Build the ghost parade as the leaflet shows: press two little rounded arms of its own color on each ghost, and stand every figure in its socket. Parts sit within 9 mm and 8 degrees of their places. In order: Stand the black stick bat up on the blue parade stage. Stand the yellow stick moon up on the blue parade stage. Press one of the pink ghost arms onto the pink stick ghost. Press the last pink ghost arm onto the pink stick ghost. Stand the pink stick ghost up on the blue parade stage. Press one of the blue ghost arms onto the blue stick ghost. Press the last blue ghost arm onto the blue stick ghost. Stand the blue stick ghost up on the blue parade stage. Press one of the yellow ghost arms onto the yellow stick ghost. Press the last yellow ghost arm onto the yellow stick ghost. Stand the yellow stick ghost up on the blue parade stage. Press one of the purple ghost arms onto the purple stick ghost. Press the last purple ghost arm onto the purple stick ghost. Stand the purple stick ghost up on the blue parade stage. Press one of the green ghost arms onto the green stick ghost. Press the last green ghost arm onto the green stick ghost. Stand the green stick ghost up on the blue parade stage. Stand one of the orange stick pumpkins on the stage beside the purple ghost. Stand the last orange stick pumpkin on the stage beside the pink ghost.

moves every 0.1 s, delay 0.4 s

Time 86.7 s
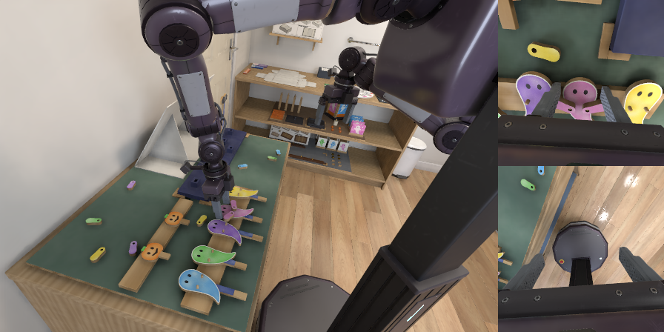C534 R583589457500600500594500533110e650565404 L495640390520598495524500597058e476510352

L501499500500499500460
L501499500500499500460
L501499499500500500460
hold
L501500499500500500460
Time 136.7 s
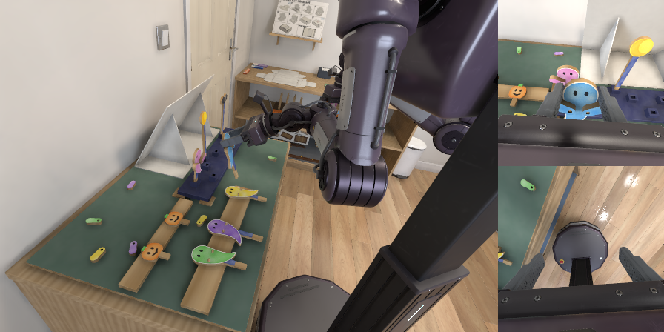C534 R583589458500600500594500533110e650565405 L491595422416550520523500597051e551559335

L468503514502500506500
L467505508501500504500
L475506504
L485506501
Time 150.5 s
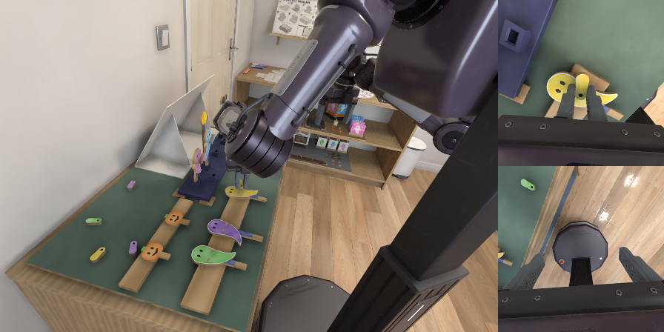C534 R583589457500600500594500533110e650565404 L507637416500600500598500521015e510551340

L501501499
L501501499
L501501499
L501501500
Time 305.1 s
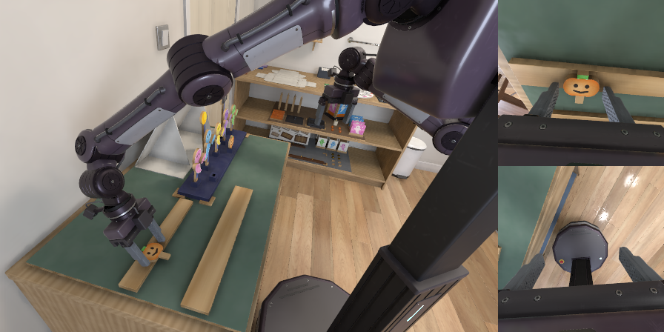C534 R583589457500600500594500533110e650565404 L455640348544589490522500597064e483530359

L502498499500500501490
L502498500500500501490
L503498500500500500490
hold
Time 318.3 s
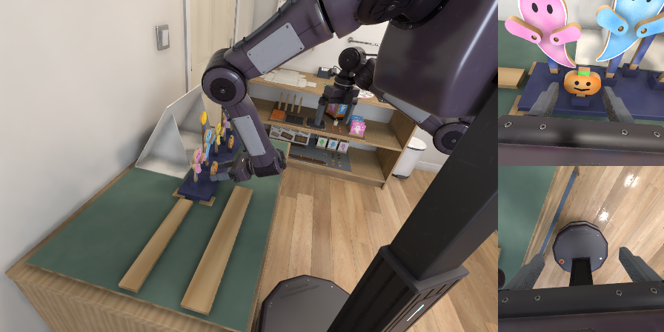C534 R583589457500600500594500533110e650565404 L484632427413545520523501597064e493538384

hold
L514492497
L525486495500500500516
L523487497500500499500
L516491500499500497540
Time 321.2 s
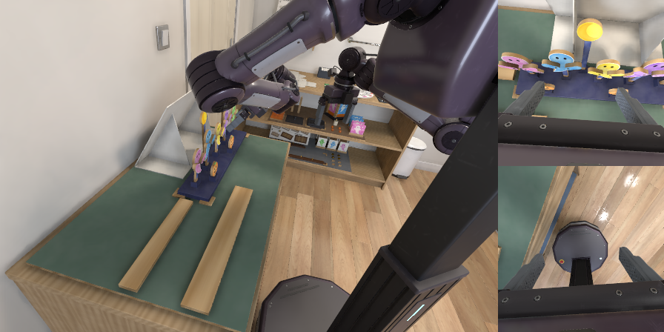C534 R583589457500600500594500533110e650565404 L493593449439578514523500597098e489537368

L488502502
L496501501
hold
hold
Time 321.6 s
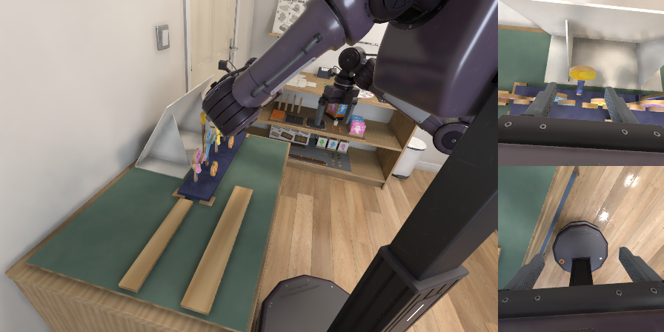C534 R583589457500600500594500533110e650565404 L475591455438577515523500597070e498547364

hold
L501499500
hold
hold
hold
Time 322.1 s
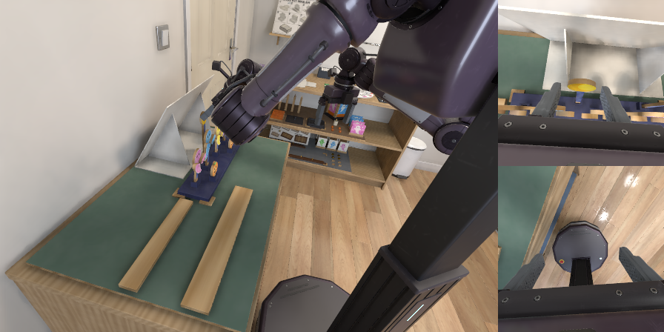C534 R583589457500600500594500533110e650565404 L471592456437576515523500597058e501550364

hold
L500500499
L499502500
L499503501
L499504501499500500500
L498504500
L498503500
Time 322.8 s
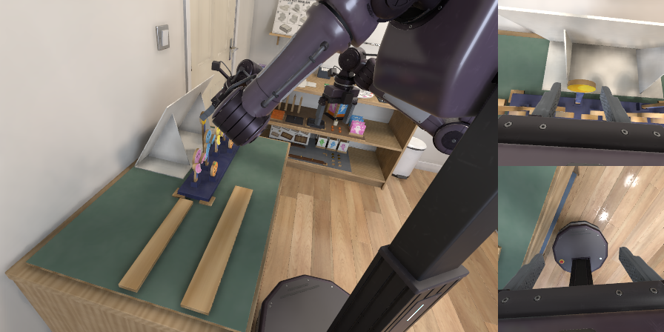C534 R583589457500600500594500533110e650565404 L471593456437576515523500597058e502550364

L499503500
L499503500
L498503500
L498504499
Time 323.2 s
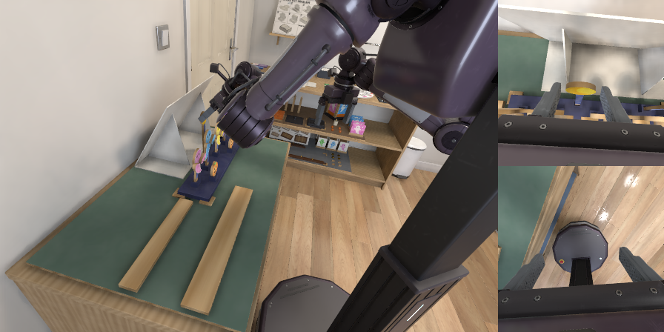C534 R583589457500600500594500533110e650565404 L469595457437576515523500597058e504551364

L499503499
L500500500
hold
L501499500
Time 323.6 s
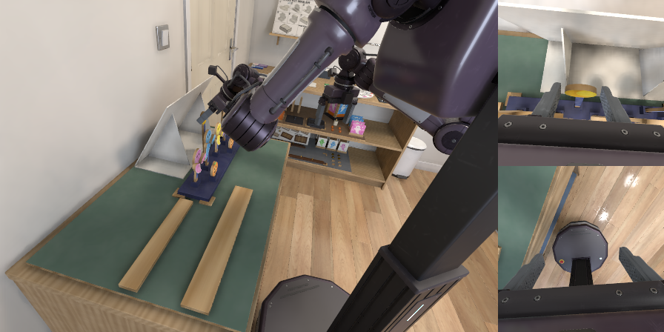C534 R583589457500600500594500533110e650565404 L468597457437576515523500597058e506553364

hold
hold
L502498499500500500496
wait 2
L501499500
hold
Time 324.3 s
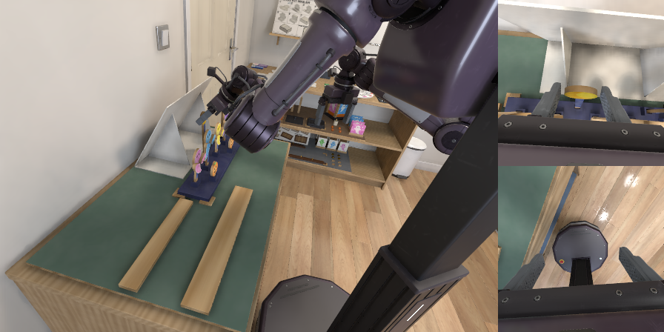C534 R583589457500600500594500533110e650565404 L467598457437576515523500597058e508554364

L501499499500500500496
hold
L502499499500500500496
hold
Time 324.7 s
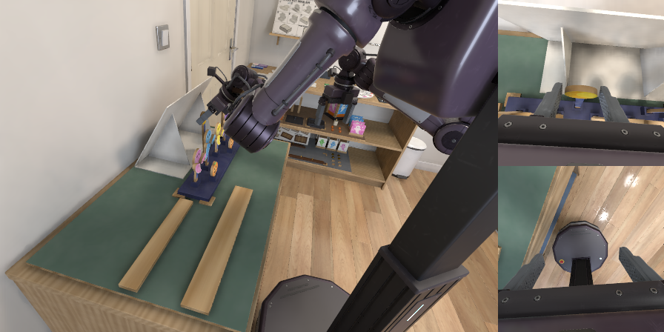C534 R583589457500600500594500533110e650565404 L468597457437576515523500597054e507554364

L501499500500500500496
hold
L501499500500500500496
hold
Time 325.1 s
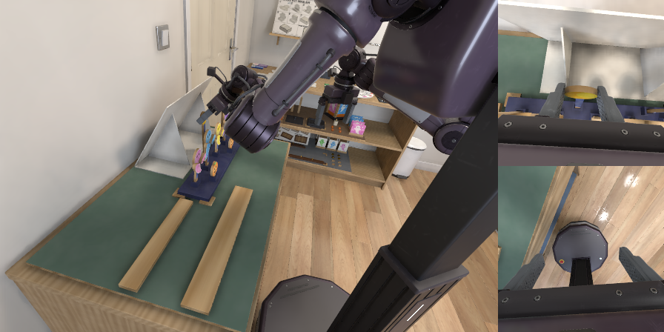C534 R583589457500600500594500533110e650565404 L468598457437577515523501597046e508554364

hold
L502498499
L502498499501500501500
L503498499501500502500
L504498499
L504498499500500502500
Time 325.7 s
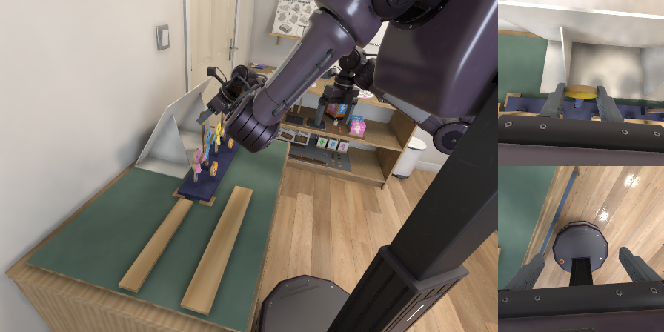C534 R583589457500600500594500533110e650565404 L467598457438577514523501597045e508554365

L504499499500500503500
L503499498
L503499498501500501500
hold
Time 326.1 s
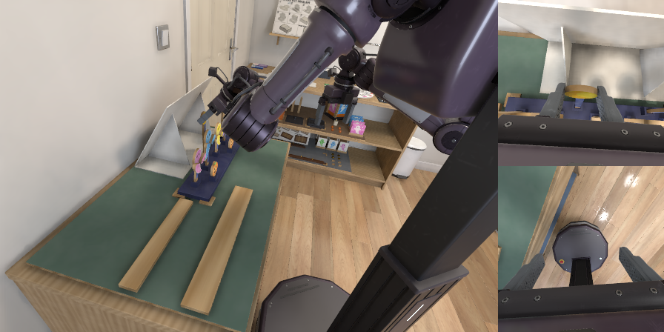C534 R583589457500600500594500533110e650565404 L468597457436576515523500597045e506553364

L503499499500500501500
hold
hold
hold
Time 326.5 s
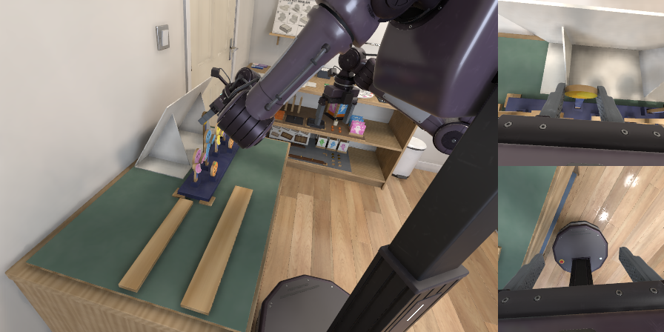C534 R583589457500600500594500533110e650565404 L469597457434574516523500597045e504552364

hold
L501498499500500500514
L501498499500500500513
hold
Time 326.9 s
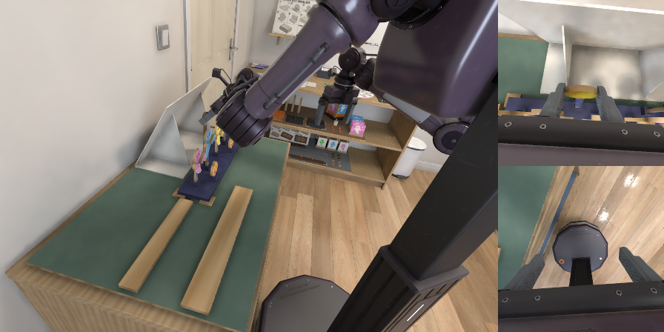C534 R583589457500600500594500533110e650565404 L469597456434573516523501597045e504551365

hold
hold
hold
hold
hold
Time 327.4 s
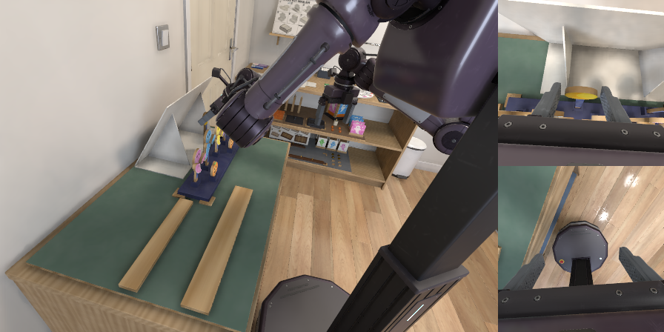C534 R583589457500600500594500533110e650565404 L469597456434573516523501597058e504551364

L501499500
L500499500500500499500
L499499500500500498500
L498499500500500497500
L498499500
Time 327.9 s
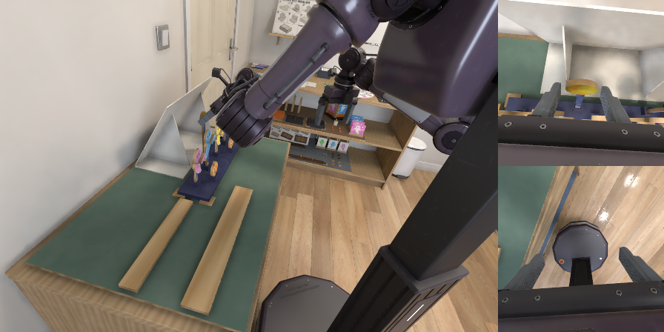C534 R583589457500600500594500533110e650565404 L469597456434573516523501597058e504551364

L499499500500500498500
L500500500
hold
hold
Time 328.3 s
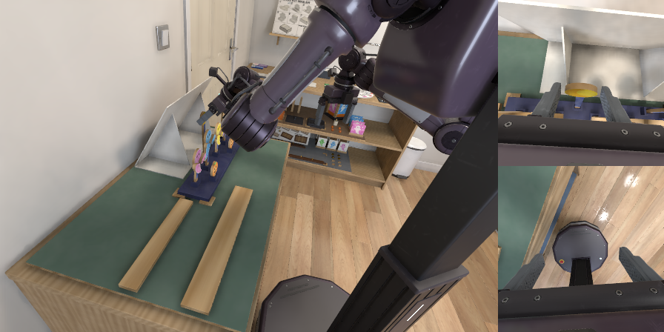C534 R583589457500600500594500533110e650565404 L468597457436576515523500597058e506553364

L501498499500500500496
hold
hold
hold
L501499500500500500496
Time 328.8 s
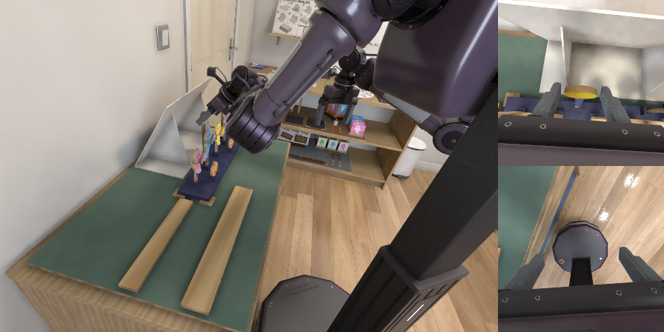C534 R583589457500600500594500533110e650565404 L468598457437576515523500597058e508554364

hold
L502499500500500501496
hold
L501498499500500500496
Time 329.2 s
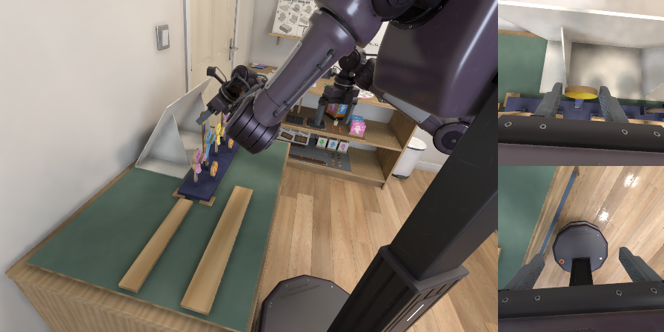C534 R583589457500600500594500533110e650565404 L467597457438577515523500597054e508554364

hold
L501499499500500500496
hold
hold
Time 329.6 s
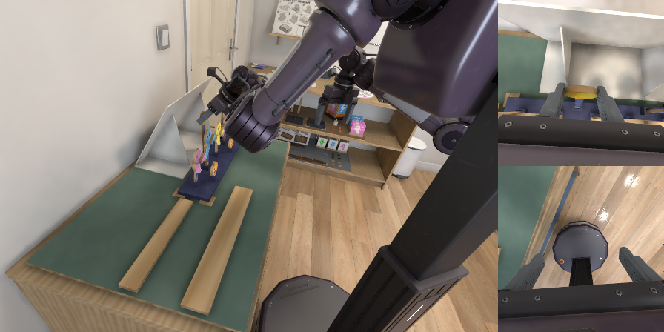C534 R583589457500600500594500533110e650565404 L468598457437576515523500597046e508554364

L502499499
L503499499500500501500
L504499499500500502500
L504498499500500502500
L504498499501500502500
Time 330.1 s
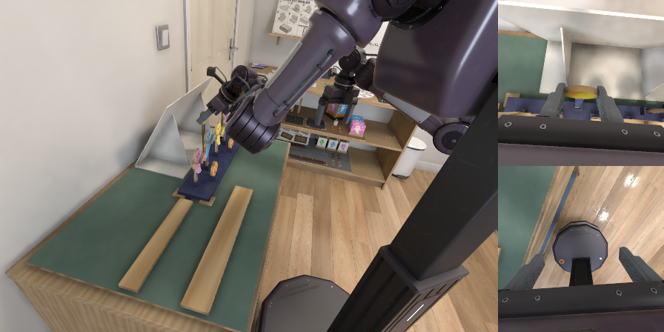C534 R583589457500600500594500533110e650565404 L467597457437576515523500597045e508554364

L505499499501500503500
L506499499500500503500
L505499498500499502500
hold
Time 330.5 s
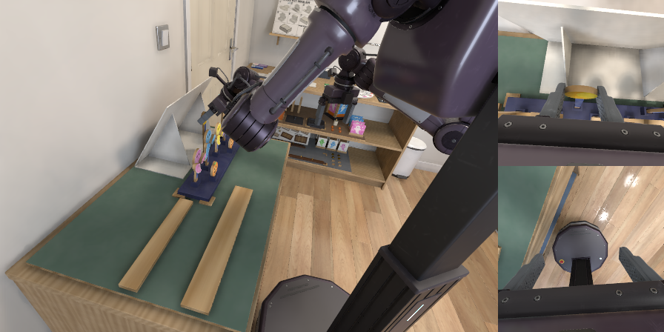C534 R583589457500600500594500533110e650565404 L468597457436575515523500597045e506553364

L502499499500500501500
hold
L502499499
hold
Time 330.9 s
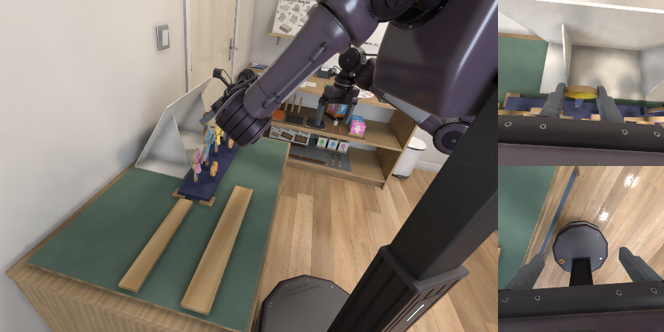C534 R583589457500600500594500533110e650565404 L470597456433572516523500597045e503551365

hold
L502499500500500500514
L502499500500500500503
L501499499500500500508
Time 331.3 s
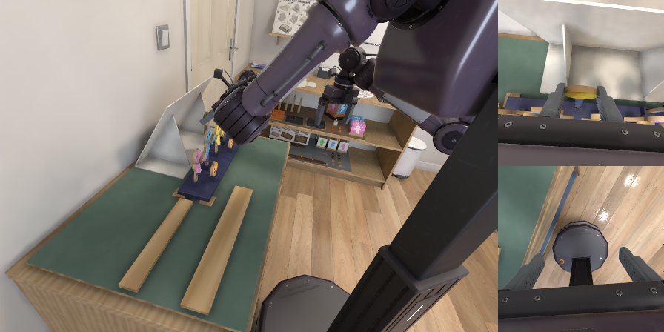C534 R583589457500600500594500533110e650565404 L470597456432572516523500597045e502550365

L501499499
L502499500500500500496
hold
L501499499500500500505
hold
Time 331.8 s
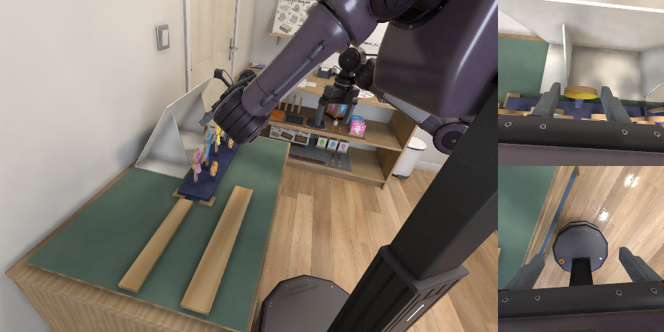C534 R583589457500600500594500533110e650565404 L470597456432572516523500597059e502550365

L502499499500500500503
hold
hold
hold
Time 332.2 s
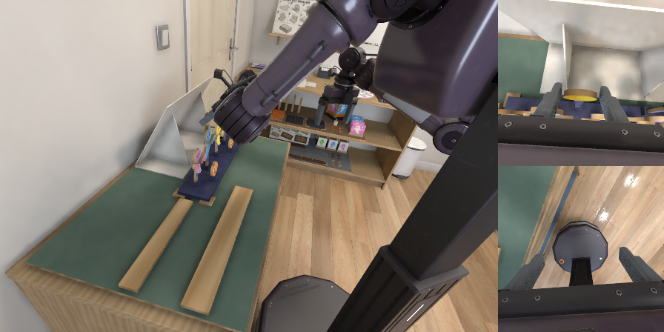C534 R583589457500600500594500533110e650565404 L470598456432572516523500597055e503550365

hold
hold
L505494499
L509490498
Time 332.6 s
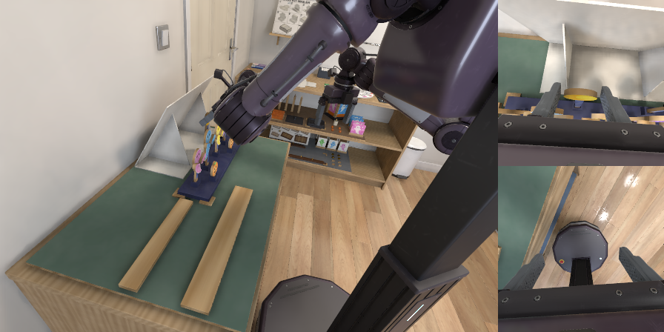C534 R583589457500600500594500533110e650565404 L470598456433572516523500597058e503550365

L512486498
L514485498500500500512
L513488498
L513493497500500500532
L521495495500500499500
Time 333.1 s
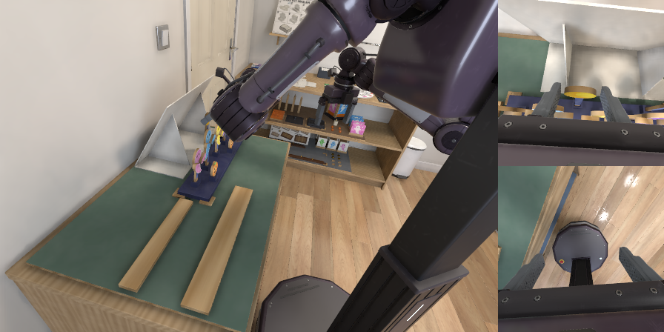C534 R583589457500600500594500533110e650565404 L472596456432572516523500597058e500548366

L530496493500500498540
L536498491500500498533
L540501490499500498500
L542504489499500497500
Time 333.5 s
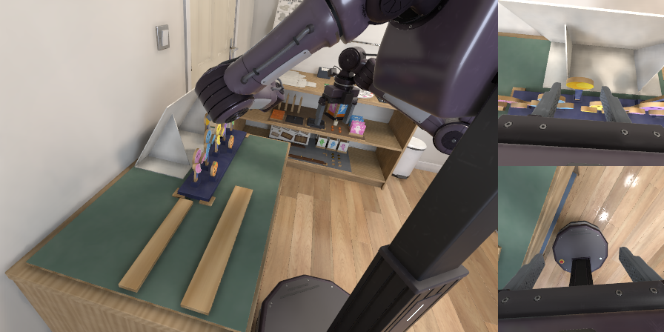C534 R583589457500600500594500533110e650565404 L477591455433572516523500597063e492541369

L541506489
L538507490500500498500
L532506493
L524505495
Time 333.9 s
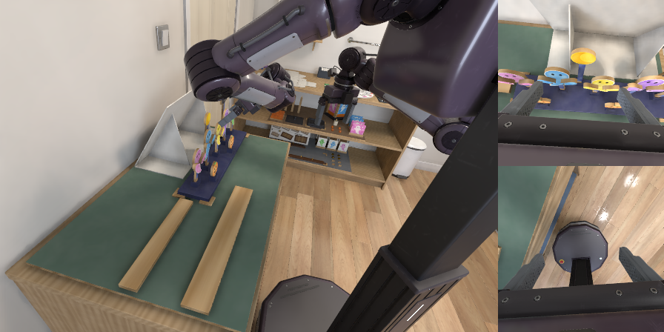C534 R583589457500600500594500533110e650565404 L491591451434574516523500597110e486532375

L515503497499500499500
L507501498
hold
L501500499
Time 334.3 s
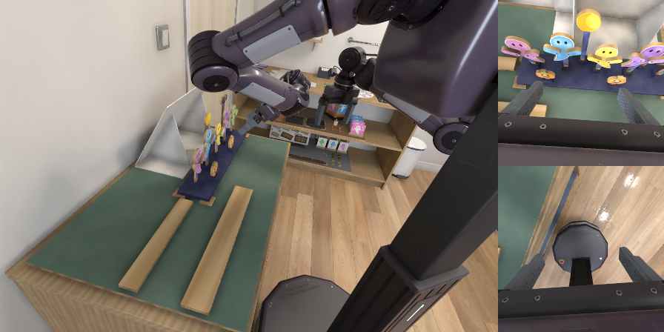C534 R583589457500600500594500533110e650565404 L507594446436576515523500597110e486530380

hold
hold
hold
hold
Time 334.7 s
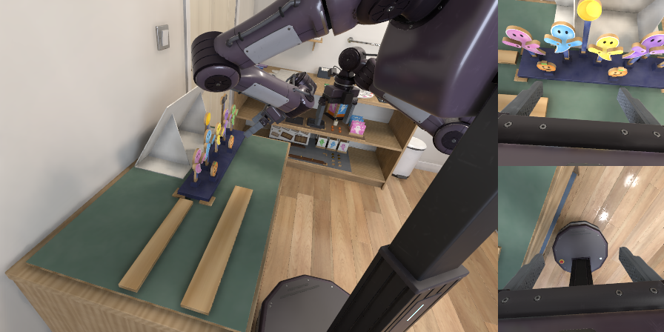C534 R583589457500600500594500533110e650565404 L510595445437576515523500597110e487531382

hold
hold
hold
hold
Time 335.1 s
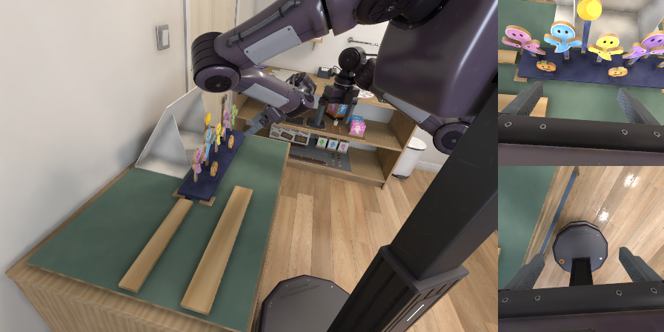C534 R583589457500600500594500533110e650565404 L510595445437576515523500597110e487531382

hold
hold
hold
hold
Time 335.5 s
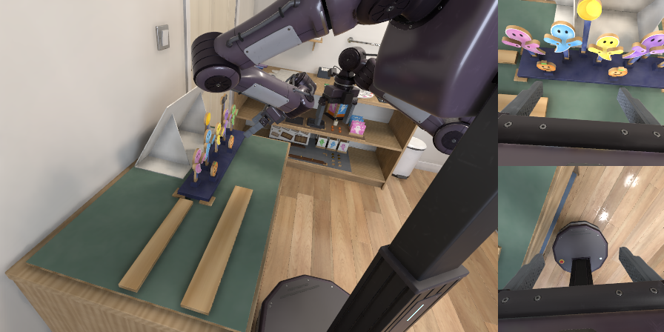C534 R583589457500600500594500533110e650565404 L510595445437576515523500597110e487531382

done
